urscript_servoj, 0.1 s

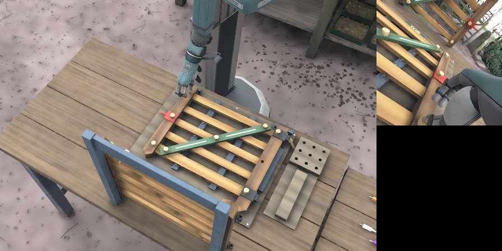R joints 82 47 130 -33 0, 138 -437 86, 0 0 -100, 14 -99 0, 25, tips 16 28 124, 24 68 125, 6 68 125. Torso joints 797. Base. Camera 846 -1114 1397, -38 37 -85, 70 72 0
servoj([1.4276, 0.8167, 2.2639, -0.5822, 0.0042])
rq_move(188)
set_thumb([0.016, 0.028, 0.124])
set_index([0.024, 0.068, 0.125])
set_middle([0.006, 0.068, 0.125])
set_torso([0.797])
set_base([0.000, 0.000, 0.0000])

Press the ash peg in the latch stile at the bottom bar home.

servoj([1.4274, 0.8409, 2.2581, -0.6082, -0.0055])
rq_move(179)
set_thumb([0.014, 0.024, 0.125])
set_middle([0.006, 0.067, 0.125])
set_torso([0.796])
set_base([0.000, 0.000, -0.0003])
